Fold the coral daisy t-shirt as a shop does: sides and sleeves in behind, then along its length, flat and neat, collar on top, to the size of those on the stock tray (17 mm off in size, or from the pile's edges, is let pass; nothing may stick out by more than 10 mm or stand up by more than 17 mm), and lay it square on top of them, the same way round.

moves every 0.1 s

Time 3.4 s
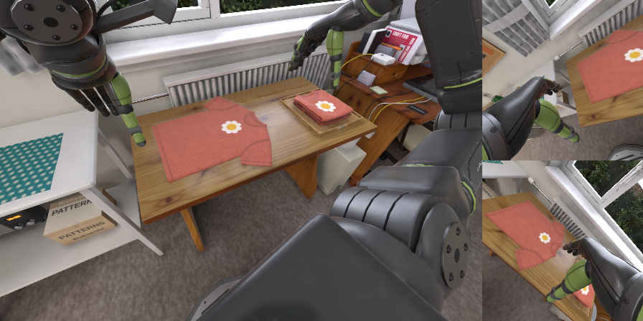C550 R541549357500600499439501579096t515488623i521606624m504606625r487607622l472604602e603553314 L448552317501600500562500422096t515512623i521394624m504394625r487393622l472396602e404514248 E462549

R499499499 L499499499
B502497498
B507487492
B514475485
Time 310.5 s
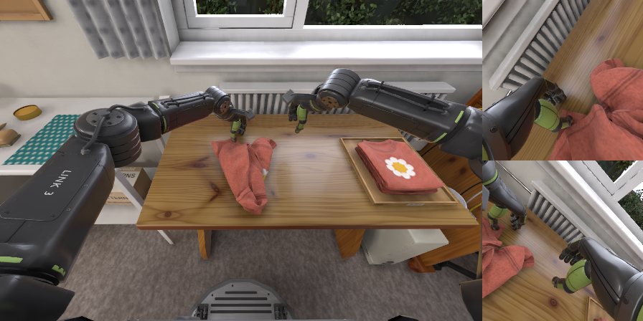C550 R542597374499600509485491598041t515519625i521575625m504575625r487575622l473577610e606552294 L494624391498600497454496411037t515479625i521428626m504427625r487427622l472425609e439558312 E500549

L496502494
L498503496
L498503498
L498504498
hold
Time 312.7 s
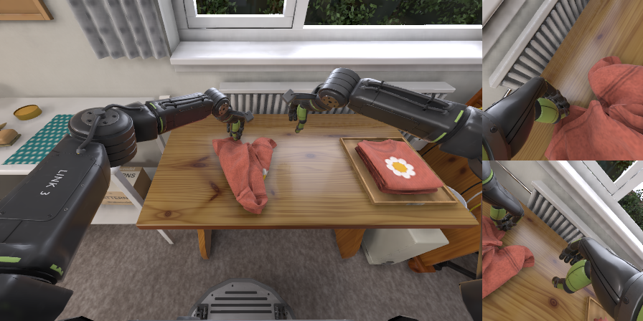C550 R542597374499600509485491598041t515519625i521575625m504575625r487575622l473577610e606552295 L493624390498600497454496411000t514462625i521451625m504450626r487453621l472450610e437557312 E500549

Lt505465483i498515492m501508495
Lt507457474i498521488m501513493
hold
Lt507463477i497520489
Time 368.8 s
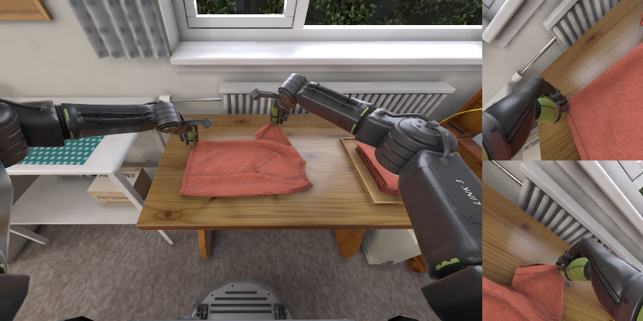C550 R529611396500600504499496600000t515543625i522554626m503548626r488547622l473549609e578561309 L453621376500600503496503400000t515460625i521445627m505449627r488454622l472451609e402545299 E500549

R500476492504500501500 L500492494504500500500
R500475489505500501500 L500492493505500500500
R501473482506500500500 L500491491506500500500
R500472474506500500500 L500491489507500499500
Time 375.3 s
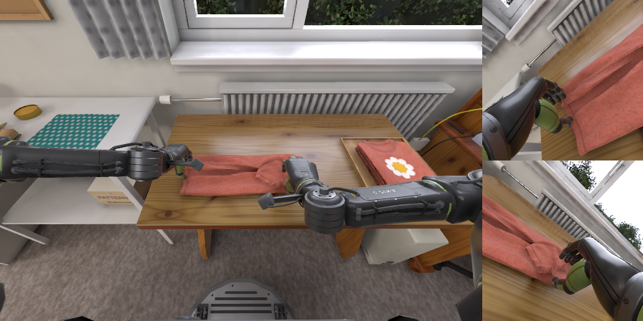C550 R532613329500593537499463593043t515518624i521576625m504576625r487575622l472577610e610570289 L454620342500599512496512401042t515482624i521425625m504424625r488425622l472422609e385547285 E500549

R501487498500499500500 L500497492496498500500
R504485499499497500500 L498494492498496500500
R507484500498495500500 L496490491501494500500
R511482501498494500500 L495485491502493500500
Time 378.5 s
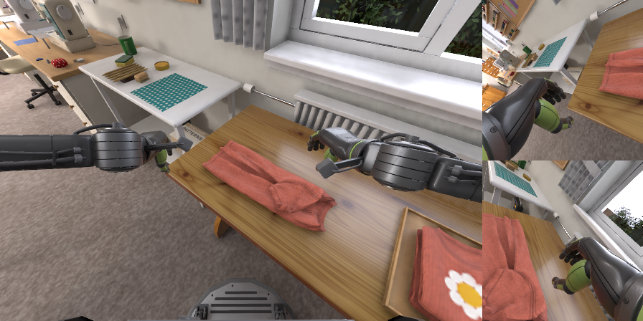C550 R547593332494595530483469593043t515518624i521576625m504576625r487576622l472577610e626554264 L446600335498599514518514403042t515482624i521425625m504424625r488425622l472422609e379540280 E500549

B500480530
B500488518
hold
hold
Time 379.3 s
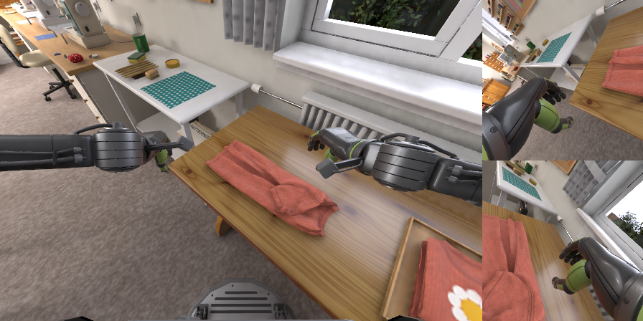C549 R548592332494595530482469593043t515518624i521576625m504576625r487576622l472577610e628554266 L446600335498599514518514403042t515482624i521425625m504424625r488425622l472422609e381540279 E500549

R492499510499497500500 L506499501500498499500
R489499514498496500500 L507500501500498499500
R488499514498496501500 L508500501500498498500
R487499515498496501500 L509499502500497498500
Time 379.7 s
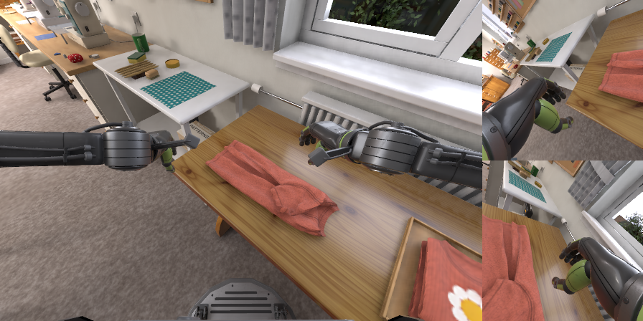C550 R543593338492596527477472593043t515518624i521576625m504576625r487576622l472577610e625554271 L450600336499599513522513403042t515482624i521425625m504424625r488425622l472422609e383540282 E500549

R486499516498495501500 L510499502501496498500
R485499518498495500500 L511499502501496498500
R485499519498494500500 L511499503500496499500
R484499519498494501500 L511499503500496498500
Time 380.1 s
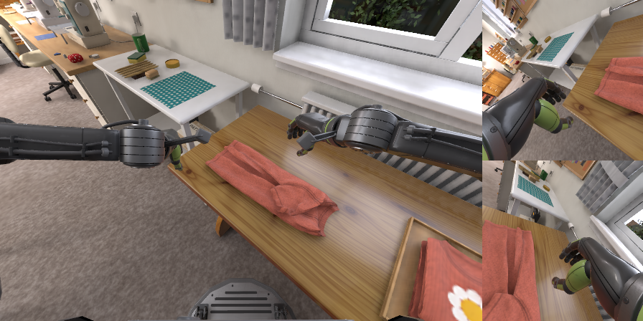C550 R536593346490597523469475592043t515518624i521576625m504576625r487576622l472577610e620554279 L454600338501599514528513405042t515482624i521425625m504424625r488425622l472422609e388539287 E500549

R483500519498494501500 L511499503500496498500
R482500520497493501500e486495519 L511499503500496498500
R483500520497493501500 L512500503501496498500
R483501520497493501500 L511500504501495497500
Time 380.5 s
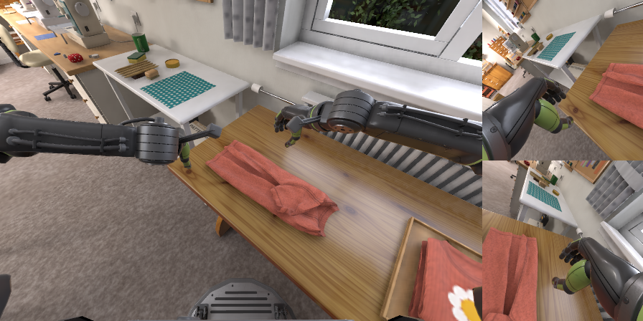C550 R528594355486598516460479589043t515518624i521576625m504576625r487576622l472577610e614552287 L460601339503599514535512407042t515482624i521425625m504424625r488425622l472422609e393540292 E500549

R482502520497493501500 L511499505500495497500e513498510
R482502519497493501500 L511499505500495497500e514498510
R482502518497492501500 L510499504500495497500e513501509
R482502518497492501500 L509500504500495497500e512501508
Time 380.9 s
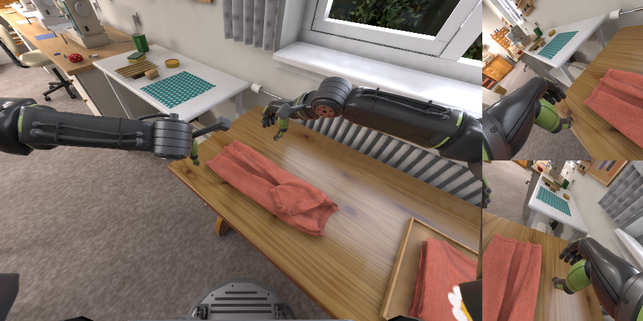C550 R520595363484598509450484585043t515518624i521576625m504576625r487576622l472577610e606552295 L464601342506599515543510410042t515482624i521425625m504424625r488425622l472422609e398539296 E500549

R483502518497492501500 L509500505501495498500
R483503517497492501500 L509500505501495498500
R484504516497493501500 L508500505500494497500
R485504515497492501500 L508500505500494497500
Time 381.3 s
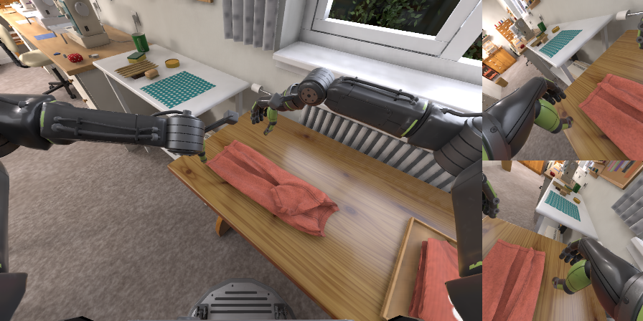C550 R512597370482598501440488579043t515518624i521576625m504576625r487576622l472577610e597553301 L468601345509598516551509414042t515482624i521425625m504424625r488425622l472422609e403540299 E500549

R486504514496492501500 L508500505500495497500
R486505513496492501500 L507500505501495497500
R487505512497492500500 L506501505501495497500
R488505511497493500500 L506501505500495497500
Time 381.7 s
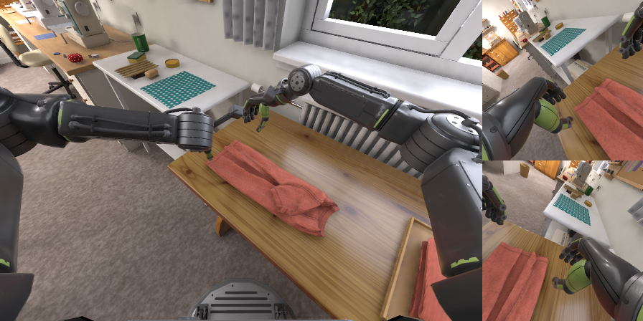C550 R507599375482598494432492573043t515518624i521576625m504576625r487576622l472577610e586556307 L471602347511598517557508418042t515482624i521425625m504424625r488425622l472422609e407541302 E500549

R489505510497493501500 L506500505500495498500
R490505509497492501500 L505500504500495498500
R491506508497493501500 L505501504500495498500
R491507506498495500500 L504503505500496498500
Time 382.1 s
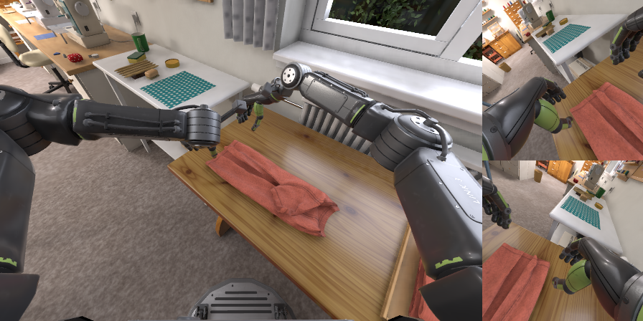C550 R502603380482597486424495564043t515518624i521576625m504576625r487576622l472577610e575559310 L474603350514597518564505423042t515482624i521425625m504424625r488425622l472422609e410543304 E500549

R491508505499497499500 L503505505499497498500
R491509503499498498500 L502507505499498498500
R491511502499499498500 L501510505499498499500
R492512501499499498500 L500512505499498499500
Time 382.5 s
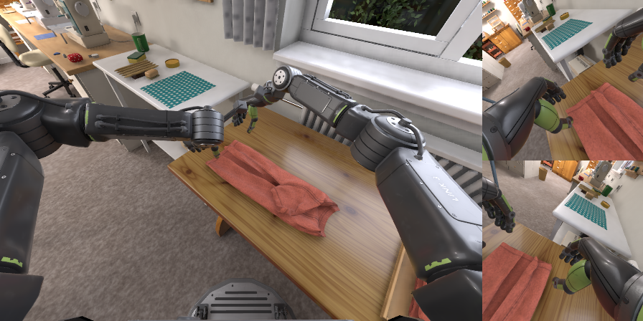C550 R498608381484597483422498562043t515518624i521576625m504576625r487576622l472577610e567561312 L474607352515597516567502426042t515482624i521425625m504424625r488425622l472422609e412545305 E500549

R492512499499498498500 L500513505499499499500
R492511499 L500513505499499499500e504506502
R493511499500499499500 L499512505499498499500e504506502
R495511498500499499500 L499511504e502507501
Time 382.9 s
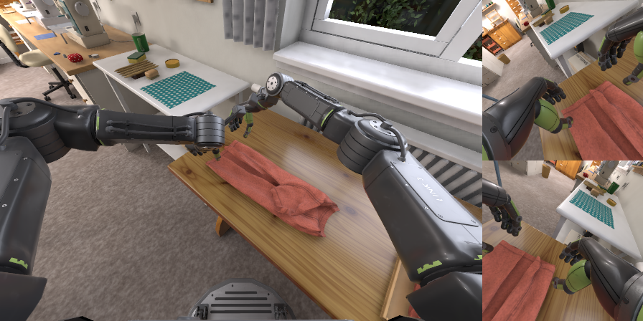C550 R494613381487597482420500560043t515518624i521576625m504576625r487576622l472577610e561563312 L474613355516598515568500427042t515482624i521425625m504424625r488425622l472422609e413549305 E500549

R495510497499499499500 L499510503499499499500e502507501
R496509497499499499500 L499509503e502506501
R496505498 L499506503500499499500e502504501
L499504501
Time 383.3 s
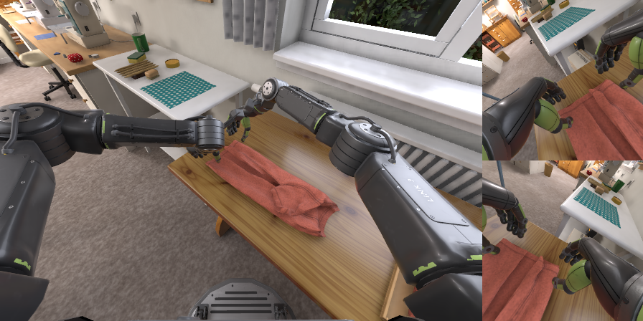C550 R493617381488597481419502559043t515518624i521576625m504576625r487576622l472577610e558565312 L473617356517597514569498428042t515482624i521425625m504424625r488425622l472422609e414551306 E500549

hold
R501499499
hold
hold
R500499498500499500500
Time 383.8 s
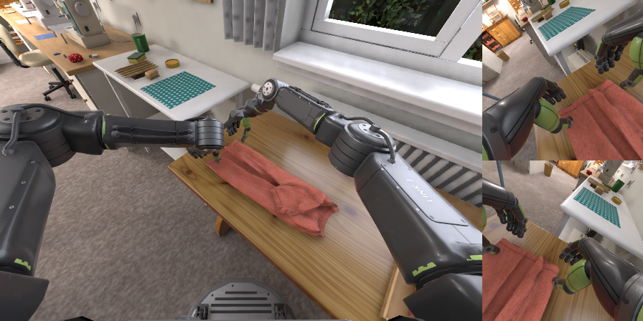C550 R493617381488597481420502559043t515518624i521576625m504576625r487576622l472577610e557565312 L473618356517597514569498428042t515482624i521425625m504424625r488425622l472422609e414552306 E500549

hold
R500499498500500500500 L500500499
R499500498 L499501498
R499502498 L499502498
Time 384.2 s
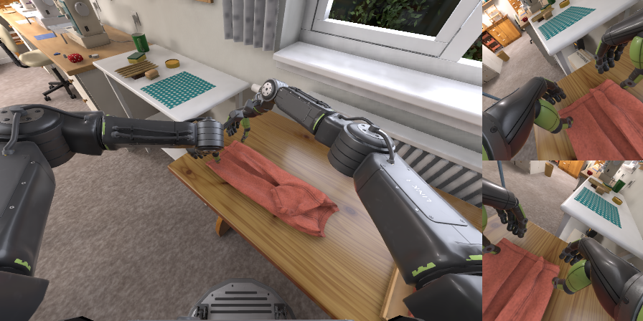C550 R492618381488597481419502559043t515518624i521576625m504576625r487576622l472577610e557565312 L473618356517597514569498428042t515482624i521425625m504424625r488425622l472422609e413552305 E500549

R498503497 L498503498
R498504497 L498504498
R498505497 L498504497
R498505497 L499504498
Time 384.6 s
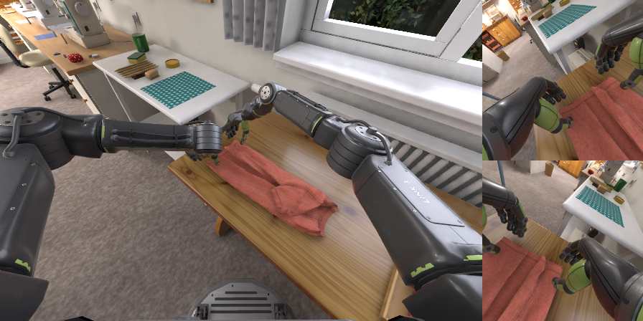C550 R491620380488597481419502559043t515518624i521576625m504576625r487576622l472577610e557566312 L472620356517597514569498428042t515482624i521425625m504424625r488425622l472422609e413553305 E500549

R499505498 L500505499
R500505499 L500506499
R501505499 L500506499
R501505498 L500505499
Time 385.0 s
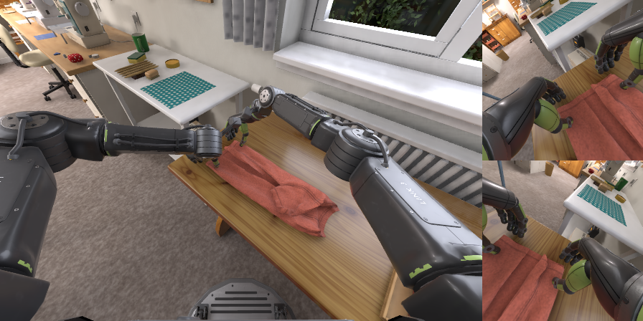C550 R491623380488597481419502559043t515518624i521576625m504576625r487576622l472577610e556568312 L472623356517597514569498428042t515482624i521425625m504424625r488425622l472422609e413555305 E500549

R501504498 L501504499
R501504499 L501504499
R500503499 L500504499
R500502499 L500502499
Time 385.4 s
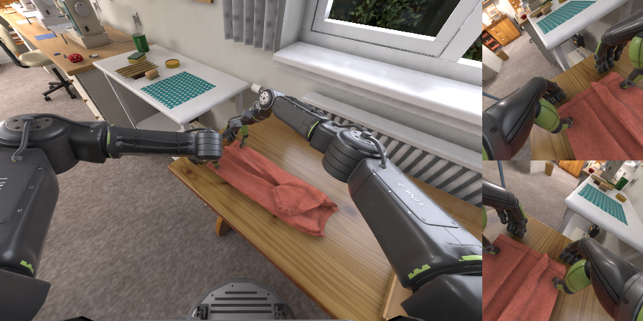C550 R491625380488597481419501559043t515518624i521576625m504576625r487575622l472577610e555569312 L472625356517597515569498428042t515482624i521425625m504424625r488425622l472422609e413556305 E500549

hold
hold
R501502498t500506500i500495500m500495500r500495500l500497500 Lt500495500i500505500m500505500r500505500l500506500
L501501499
R502502497i500496500m500495500r500495500l500496500 L502501498t500495500i500505500m500505500r500505500l500506500
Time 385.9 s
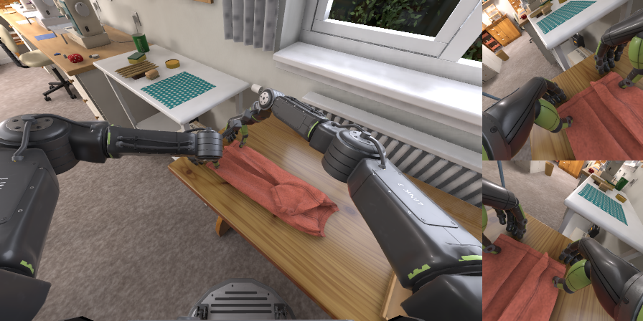C550 R491625380488597481419501559036t516521624i521572625m504572625r487572621l472575610e555569312 L472625356517597515569498428036t515479624i521429625m504428625r488428622l472427609e413556306 E500549

Rt499505500i500496500m500495500r500495500l500496500 Lt500495500i500505500m500505500r500505500l500505500
R502502497i500496500m500495500r500495500l500496500 L501501498i500505500m500505500r500505500l500505500
R502502497t500504500i500496500m500495500r500495500l500496500 L501501498t500495500i500505500m500505500r500505500l501505500
R502501498t500505500i500496500m500495500r500495500l500495500 L501501498t500495500i500505500m500505500r500505500l501505500
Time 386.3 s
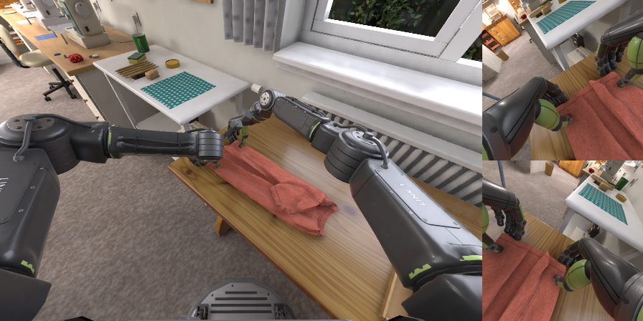C550 R491625380488597481419501559028t515524624i521568625m504567625r487567621l472571610e556569312 L473625356517597514569498428028t515476625i521434625m504433625r488433622l472432609e413556306 E500549

R502501498t500505500i500496500m500495500r500495500l500495500 L501501498t500495500i500505500m500505500r499505500l500505500
Rt500505500i500496500m500495500r500495500l500494500 Lt499494500i500505500m500505500r499505500l500505500
R501501498t500506500i500495500m500495500r500495500l500494500 L501501498t499494500i500505500m500505500r500505500l500505500
R501501498t499506500i500495500m500495500r500495500l500494500 Lt499493500i500505500m500505500r500505500l500505500
